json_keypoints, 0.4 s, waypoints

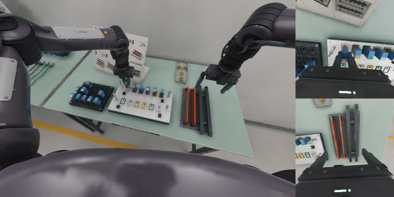R 463 -275 202, 0 0 -100, -17 -99 0, 110. L 561 167 99, -1 0 -100, -16 -99 0, 19. Base. Camera 126 4 604, 54 4 -84, 7 -100 0
{"right": {"points": [463.1, -275.2, 321.8, 474.2, -210.6, 202.0, 452.4, -338.8, 201.5]}, "left": {"points": [561.9, 167.1, 219.3, 558.0, 148.0, 99.4, 564.3, 186.3, 99.3]}, "base": [0.0, 0.0, 0.000]}

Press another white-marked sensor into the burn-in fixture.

{"right": {"points": [463.1, -275.4, 321.6, 474.2, -210.9, 201.8, 452.4, -339.0, 201.3]}, "left": {"points": [562.3, 167.1, 212.3, 560.1, 157.2, 92.3, 563.3, 176.9, 92.3]}}
